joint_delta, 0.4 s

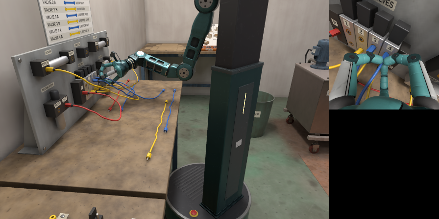R joints -34 10 99 73 -74 46, 410 421 957, 42 82 -38, 84 -51 -18, 5, tips 0 -12 135, 6 4 133, -11 7 136. Torso joints 675. Base. Camera -690 864 1290, 71 -56 -42, -62 -78 -2

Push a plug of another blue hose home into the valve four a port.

R501505494501502497498t500502499i502501501m503498499 B500500500
